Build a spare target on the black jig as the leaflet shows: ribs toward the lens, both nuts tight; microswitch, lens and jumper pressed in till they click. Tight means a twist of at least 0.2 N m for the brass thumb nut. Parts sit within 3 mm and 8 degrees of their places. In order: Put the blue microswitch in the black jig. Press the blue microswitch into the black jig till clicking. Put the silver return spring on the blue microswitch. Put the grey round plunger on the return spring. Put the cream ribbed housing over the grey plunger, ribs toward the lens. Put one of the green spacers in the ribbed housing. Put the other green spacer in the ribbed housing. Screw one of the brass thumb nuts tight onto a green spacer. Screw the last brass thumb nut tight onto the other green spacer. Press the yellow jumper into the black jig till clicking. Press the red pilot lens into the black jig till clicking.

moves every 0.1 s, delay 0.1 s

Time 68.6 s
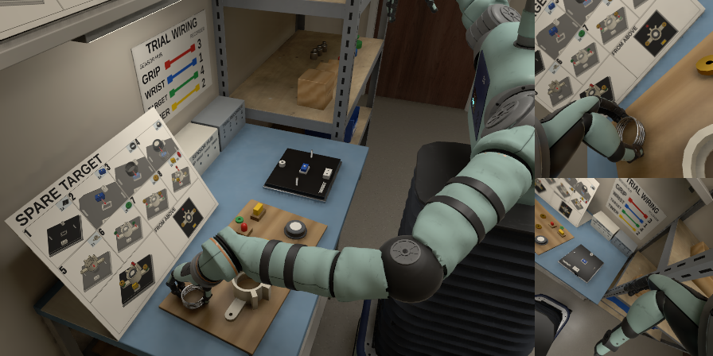C538 R584572506531593483419536547081t513490603i518589604m503590605e622544566 L462674376501600501594499465042t513489604i520435605m505434605e549611342

L509480513m500508498
L516473525e500484492
L522474535
L525480542
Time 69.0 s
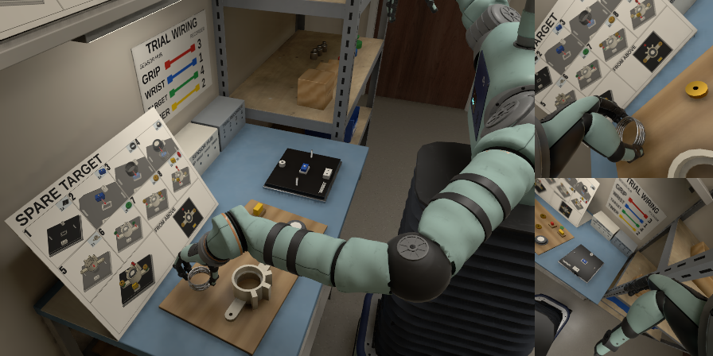C538 R585572506531593483419536547081t513490603i518589604m503590605e622544566 L467665386500600501594500465042t513489605i520435605m505435605e550605338

L527486546
L529489547
L529492547
L529495547
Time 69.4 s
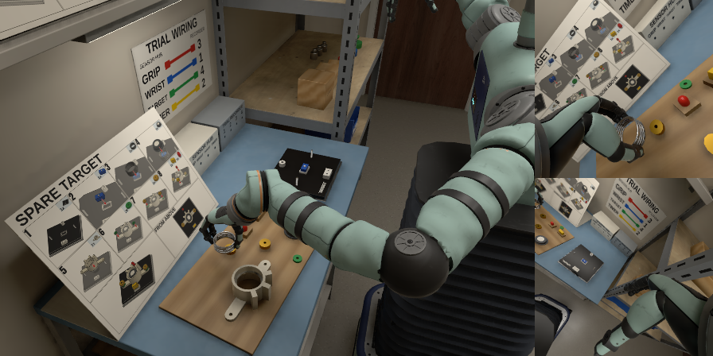C538 R585572506531593483419536547081t513490603i518589604m503590605e622544566 L479660407500600501594500465042t513489605i520435605m505435605e548607341

L529496547
L528496547
L528498546t499486498
L529499545
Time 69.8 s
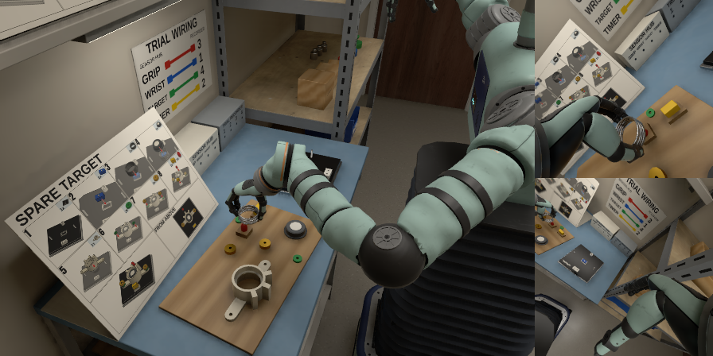C538 R585572506531593483419536547081t513490603i518589604m503590605e622544566 L491660427501600501594500465041t513489605i520435605m505435605e543613350

L528498545
L527498546
L528498547
L529499548
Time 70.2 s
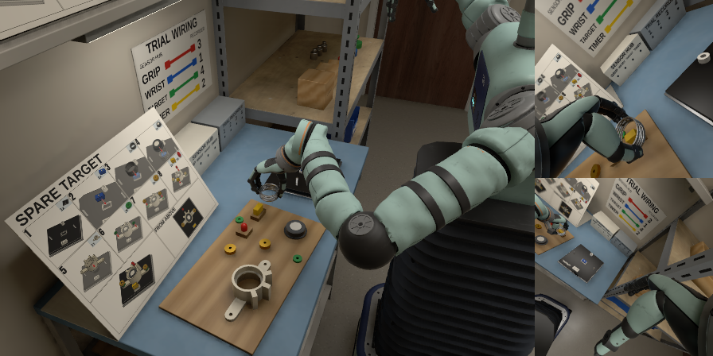C538 R585572506531593483419535547081t513490603i518589604m503590605e622544566 L501660445501600501594499465041t512489604i520435605m505434605e540618361

L530500548
L530501547
L528503544e500508545
L525504541e502506542
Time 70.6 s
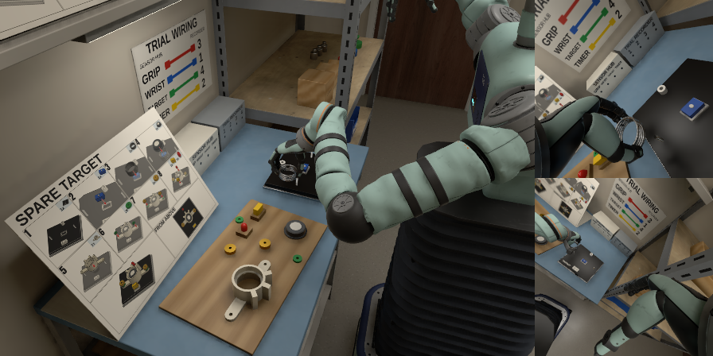C538 R585572506531593483419536547081t513490603i518589604m503590605e622544566 L515661469501600500594499465041t512489604i520435605m505434605e537624385

L522507535e505506536
L518509528
L514508521
L510506514
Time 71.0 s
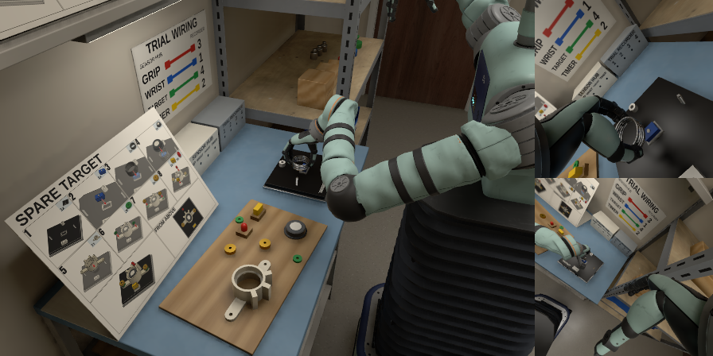C538 R585572507531593483419536547081t513490603i518589604m503590605e622544566 L522664482501600500594499465041t512489604i520435605m505434605e539626397

L506502507
hold
Lt502486498
hold
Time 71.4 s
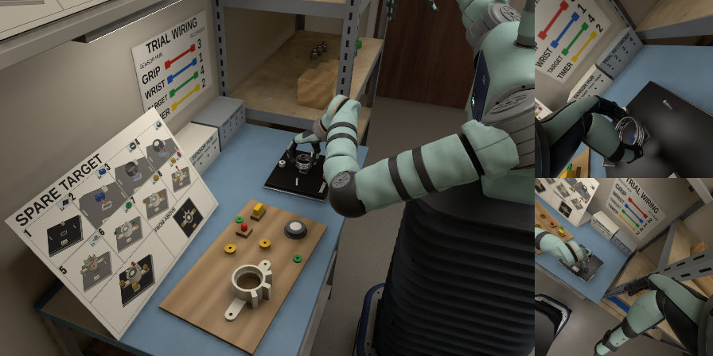C538 R585572506531593483419536547081t513490603i518589604m503590605e622544566 L524666485501600500594499465041t512489604i520435605m505434605e540628401

hold
hold
L500499498
hold
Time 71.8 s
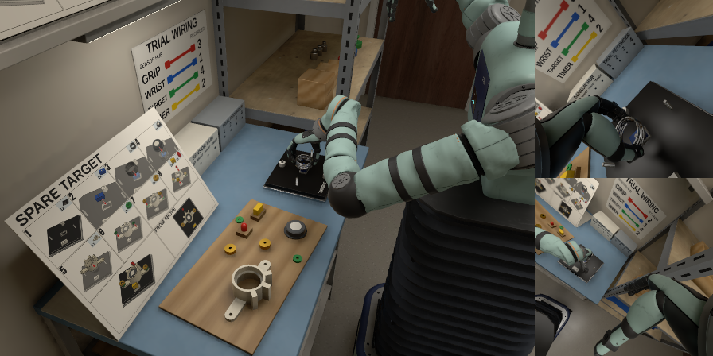C538 R585572506531593483419536547081t513490603i518589604m503590605e622544566 L523666485501600501594499465041t513489604i520435605m505435605e540628401

hold
L501498498
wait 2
L501499500
L502501501t500486498m501508498
L503502501
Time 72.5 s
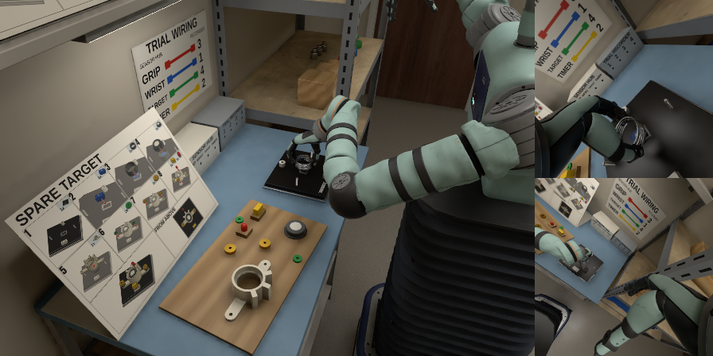C538 R585572506531593483419536547081t513490603i518589604m503590605e622544566 L523666484501600501594499465041t513489604i520435605m505435605e540628401

L503503500
L502504499
L501503499
L501502499
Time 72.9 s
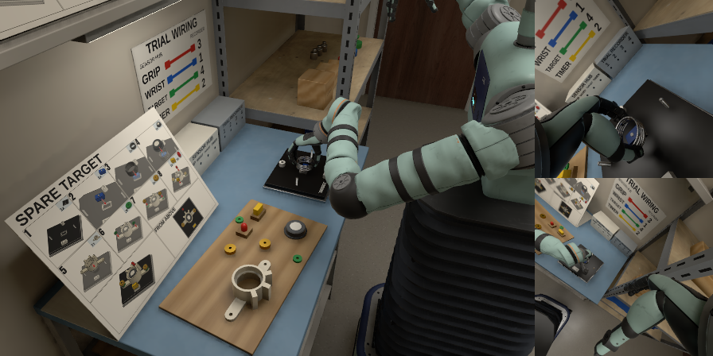C538 R585572506531593483419536547081t513490603i518589604m503590605e622544566 L524668485501600501594499465041t513489604i520435605m506435605e541629401

L501501499
L500501499
L501501499
L501500499
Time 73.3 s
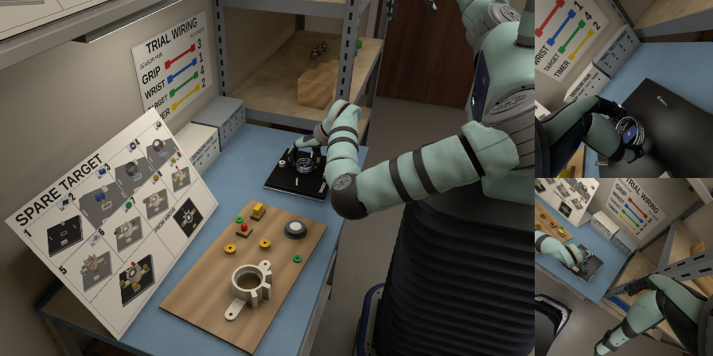C538 R585572506531593483419536547081t513490603i518589604m503590605e622544566 L524670485501600501594499465041t513489604i520435605m506435605e541629401

L501500499
L501500499
L501500499
L500500499
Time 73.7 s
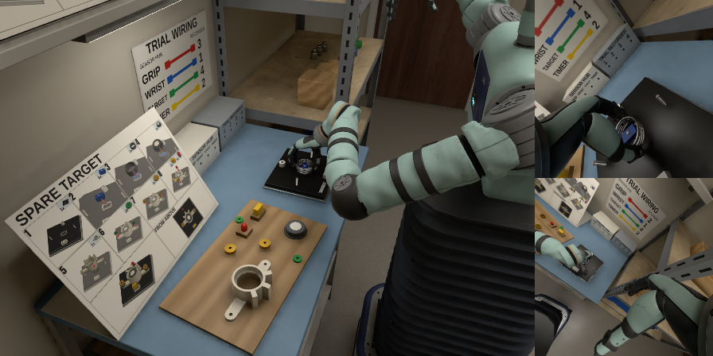C538 R585572506531593483419536547081t513490603i518589604m503590605e622544566 L524670485501600501594499465041t513489604i520435605m506435605e542630401

L500500499
L501500499
L501500499
L501500499
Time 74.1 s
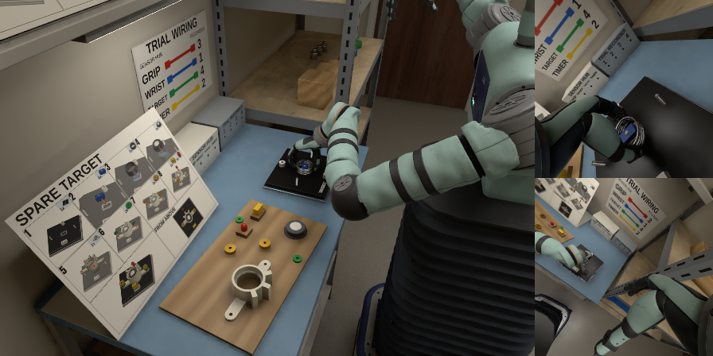C538 R585572506531593483419536547081t513490603i518589604m503590605e622544566 L524671485501600501594499465041t513489604i520435605m506435605e542630401

L500501499
L501498499
L501498499
hold
hold
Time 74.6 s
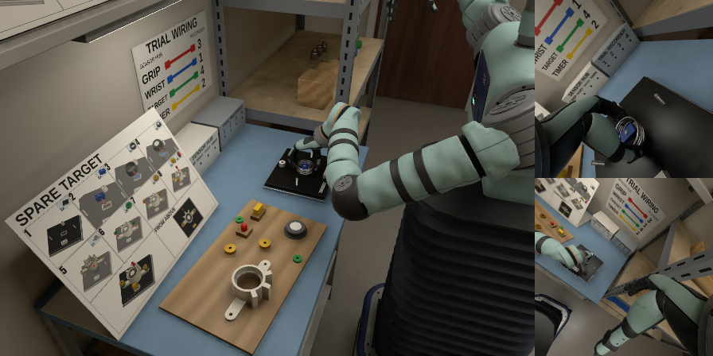C538 R585572506531593483419536547081t513490603i518589604m503590605e622544566 L524671485501600501594499465042t512489604i520435605m506435605e542630401

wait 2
Lt501487499i499505500m500506499
L500499498t500495500i500502500m500503500
Lt500501500i500499500m500499500
L500498499t500501500
L500496499t500502500i500498500m500498500
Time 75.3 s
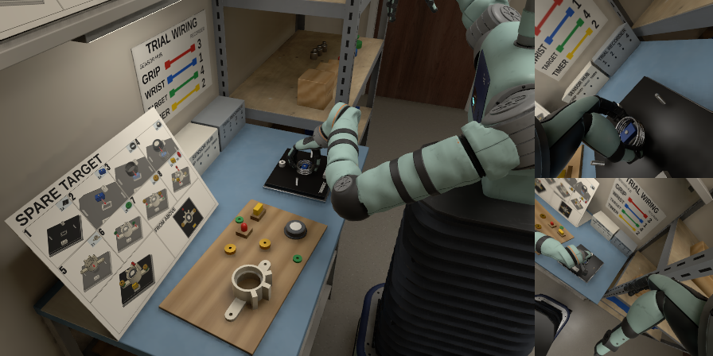C538 R585572506531593483419536547081t513490603i518589604m503590605e622544566 L524671485501600501594499465044t512491605i520434605m506434605e542630401

L500493499t500502500i500498500m500498500
L501489499t500504500i500495500m500495500
L501484497t500509500i500489500m500490500
L499479485t500508500m500490500
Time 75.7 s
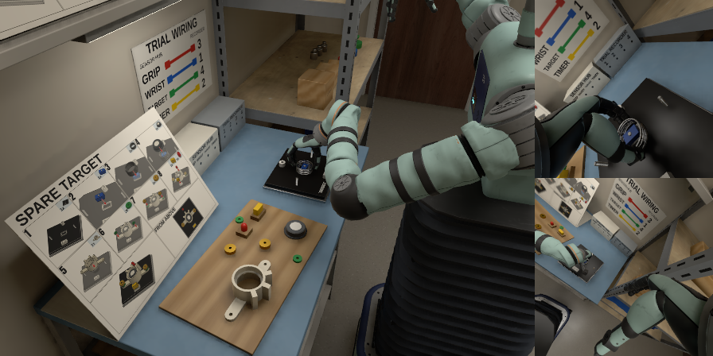C538 R585572506531593483419536547081t513490603i518589604m503590605e622544566 L524668485501600501594499465050t512494605i520431605m506430605e541629401

L496477471t500505500i500493500
L494482460i500497500m499497500
L493488454e495493457
L492493450
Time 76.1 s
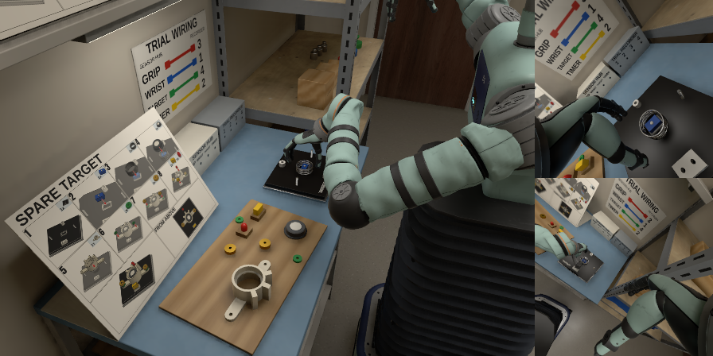C538 R585572506531593483419536547081t513490603i518589604m503590605e622544566 L522660472501600501594500465065t512500605i520422605m506422605e539627386

L491495449499500500500
L491496448
L493498448
L494500450
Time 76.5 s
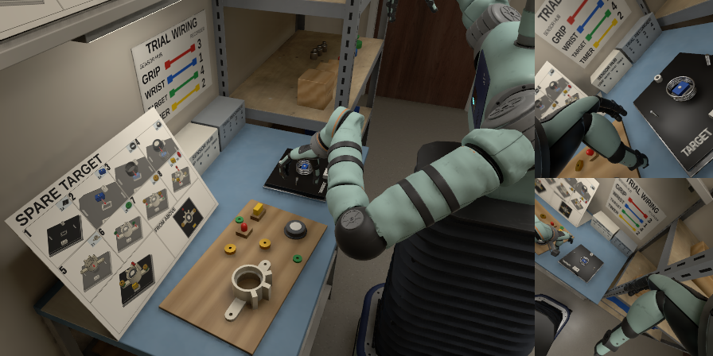C538 R585572506531593483419536547081t513490603i518589604m503590605e622544566 L518658450500600501594500465066t512500605i520422605m505422605e542623363

L494502453
L494505460
L495509468
L497511477
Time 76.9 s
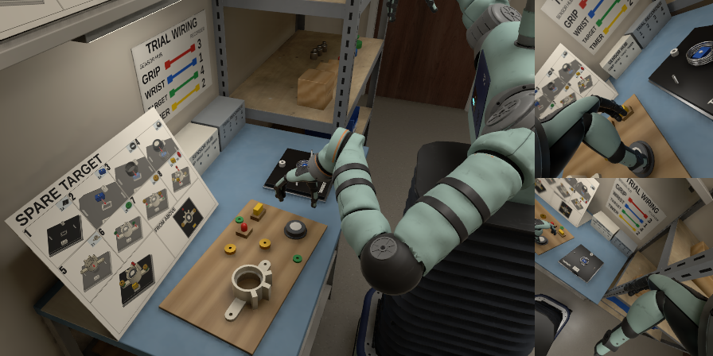C538 R585572506531593483419536547081t513490603i518589604m503590605e622544566 L516660431500600501594500465066t512500605i520422605m505422605e549618346

L498511484
L499506492
hold
hold
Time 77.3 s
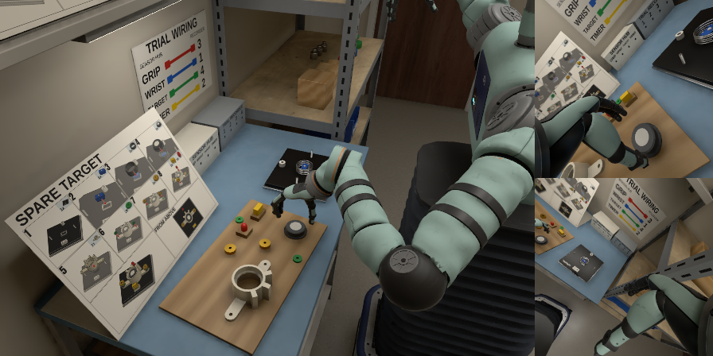C538 R585572506531593483419536547081t513490603i518589604m503590605e622544566 L515664425501600500594500465066t512500605i520422605m505422605e552617343

hold
hold
hold
L502499501
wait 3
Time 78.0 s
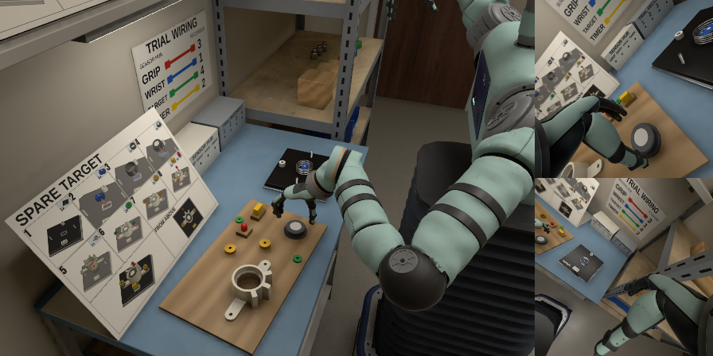C538 R585572506531593483419536547081t513490603i518589604m503590605e622544566 L515664425501600500594500465066t512500605i520422605m505422605e552617343

L501505500
L501511501
L501514501e501506502
L500513501
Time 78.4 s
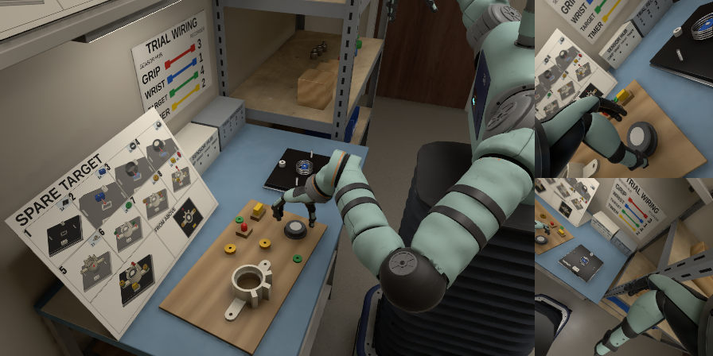C538 R585572506531593483419536547081t513490603i518589604m503590605e622544566 L515669426501600500594499465066t512500605i520422605m505422605e552620344

L500511500
L501508500
L501504500
hold
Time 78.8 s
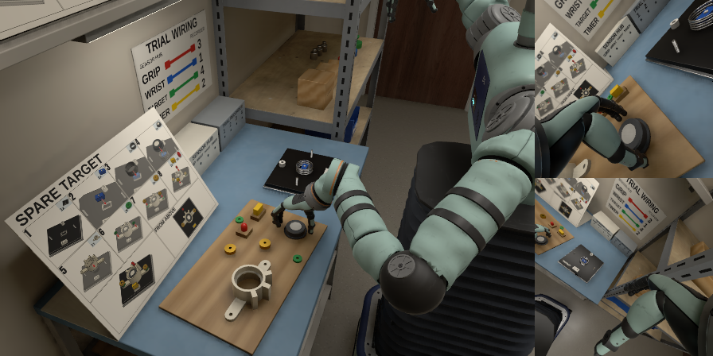C538 R585572506531593483419536547081t513490603i518589604m503590605e622544566 L515673426501600500594499465066t512500605i520422605m505422605e553622344

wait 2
Lt500495500i500505500m500505500
Lt500490500i500511500m500511500
Lt500489500i500512500m500512500
Lt500489500i500511500m500512500
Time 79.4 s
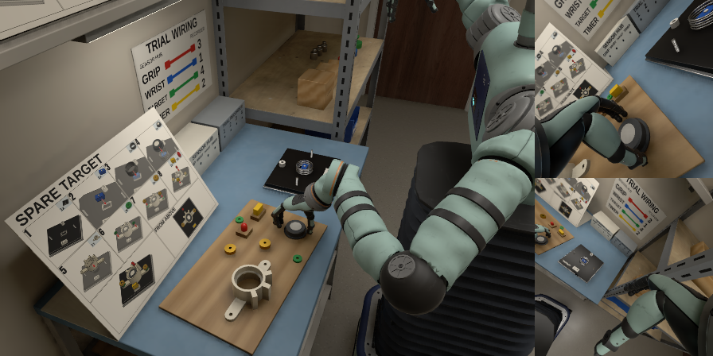C538 R585572506531593483419536547081t513490603i518589604m503590605e622544566 L515673426501600500594500465053t512494605i520428605m505428606e553622344

Lt500490500i500505500m500505500
Lt500502500i500505500m500500499
L501497500t501497500i499502500m500502499
L501493500t501492499i499504499m500506498
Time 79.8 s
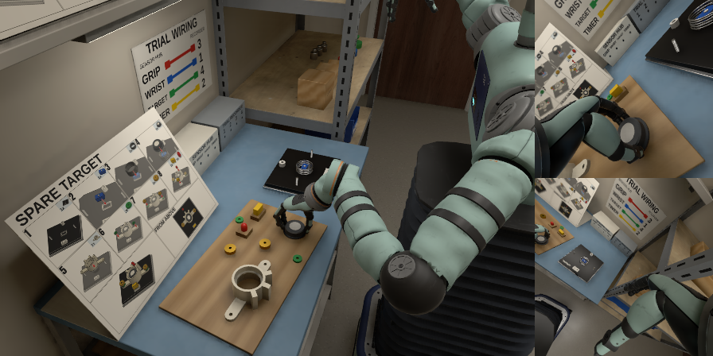C538 R585572506531593483419536547081t513490603i518589604m503590605e622544566 L515673426501600500594500465043t512490605i520434606m505433606e553622344

L502484506t501485498i499505499m500507499
L503472516
L504468528t501485498i500507499m500508499
L506474540
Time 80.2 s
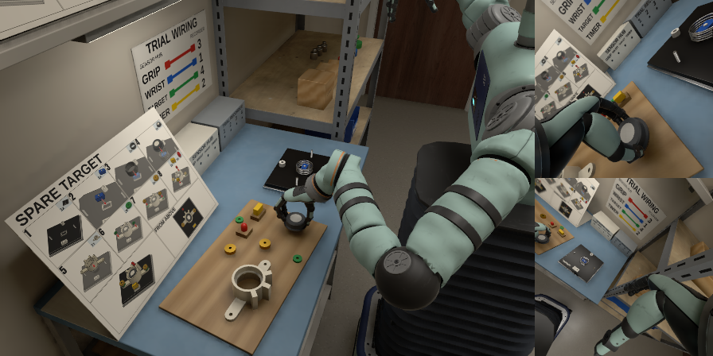C538 R585572506531593483419535547081t513490603i518589604m503590605e622544566 L516667429500600501594500465042t513489605i520435605m505434605e550620346

L508482548t500486498
L509489551
L509493552
L510495552e490505553
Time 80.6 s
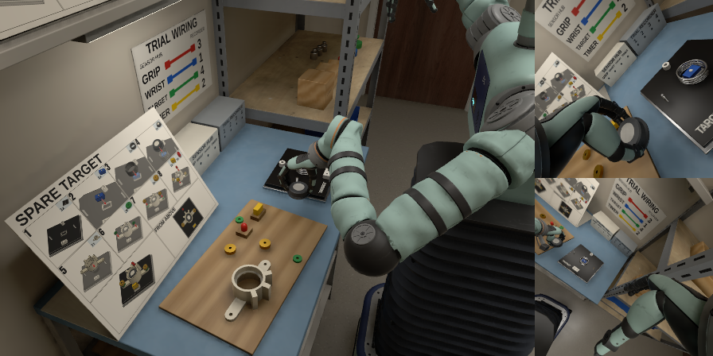C538 R584572506531593483419536547081t513490603i518589604m503590605e622544566 L518659452501600500594499465041t513489605i521435605m505435606e540626372

L510497550e494503551
L510499548e498503548
L509502542
L507505535
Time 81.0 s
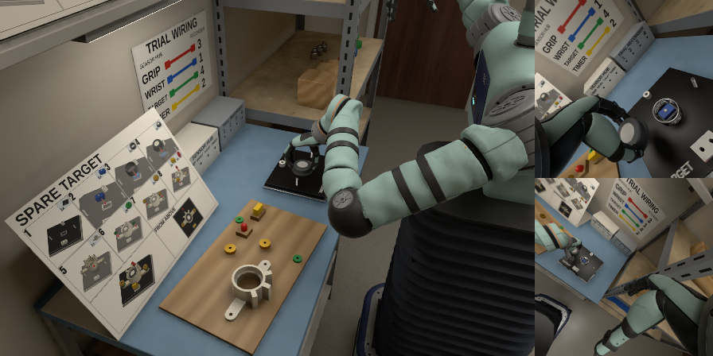C538 R585572506531593483419535547081t513490603i518589604m503590605e622544566 L522658474501600500594499465041t513489605i521435605m505435606e539627393

L505508526
L503510517
L502508509
hold
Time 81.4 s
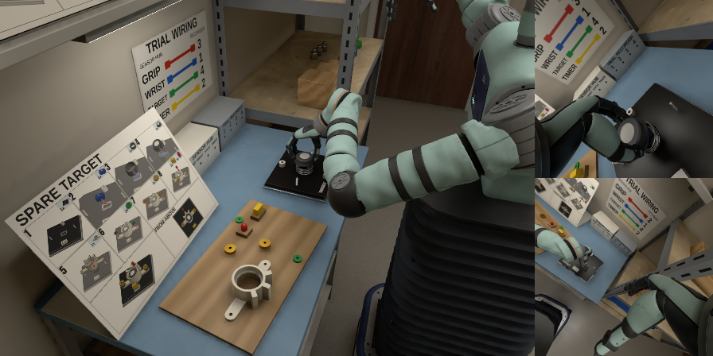C538 R585572507531593483419536547081t513490603i518589604m503590605e622544566 L524663485501600500594499465041t513489605i521435605m505435606e540628402

hold
L500498498501500501500
hold
L501499499
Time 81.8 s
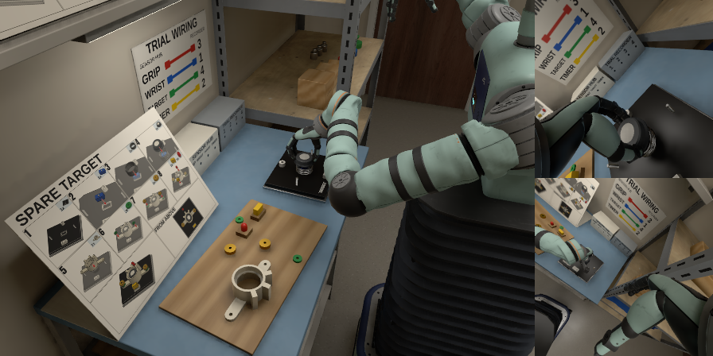C538 R585572506531593483419536547081t513490603i518589604m503590605e622544566 L523663485500600501594500465041t513489605i521435605m505435606e541628401

hold
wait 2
L500498498
hold
hold
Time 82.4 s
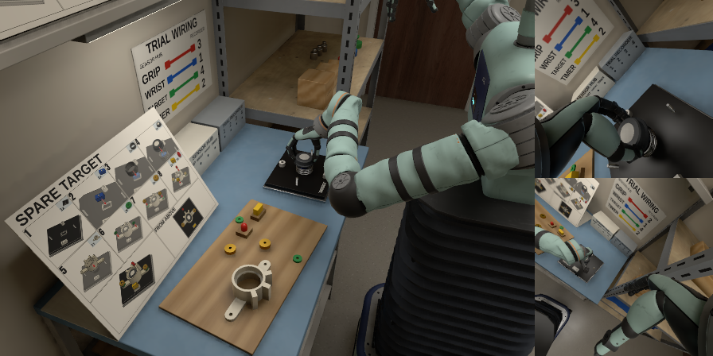C538 R585572506531593483419536547081t513490603i518589604m503590605e622544566 L523663485500600501594500465041t513489605i521435605m505435606e541628401

hold
L502500499
L503501499499500501500
L503502499498500501500
L501502499
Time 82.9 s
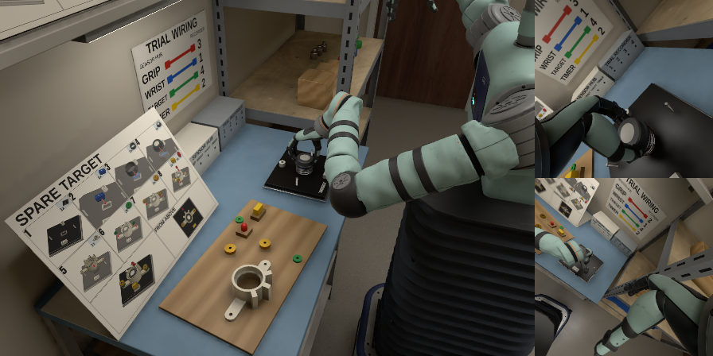C538 R585572506531593483419536547081t513490603i518589604m503590605e622544566 L524664485499600499594501465041t513489605i521435605m505435606e541628402

L501501499
L501500499
L501500499
L500500499
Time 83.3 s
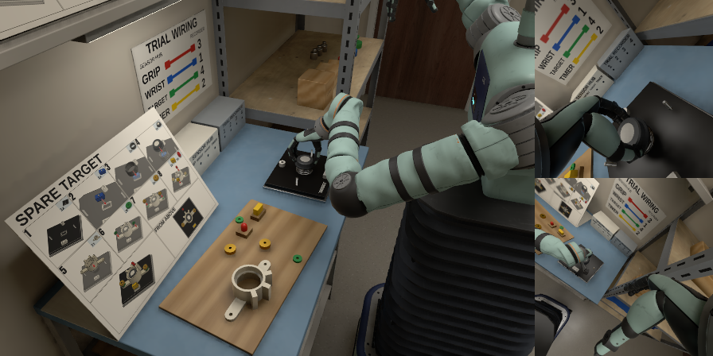C538 R585572506531593483419536547081t513490603i518589604m503590605e622544566 L524665485499600499594500465041t513489605i521435605m505435606e541629402

L500500499
L501500499
L501501499
hold
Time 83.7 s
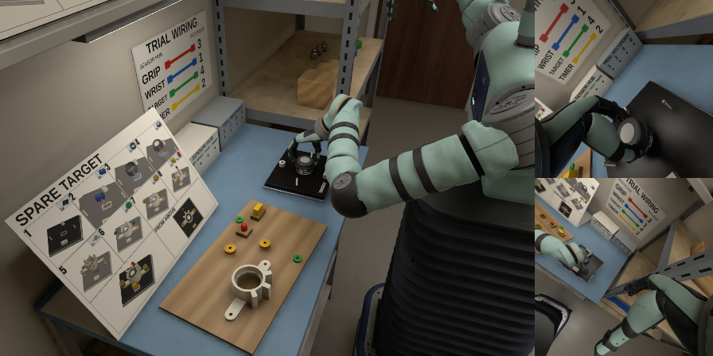C538 R585572506531593483419536547081t513490603i518589604m503590605e622544566 L524666485499600499594501465041t512489605i521435605m505435606e541629402

L501498499
L500498499t501486498i499507499m500509497
hold
hold
hold
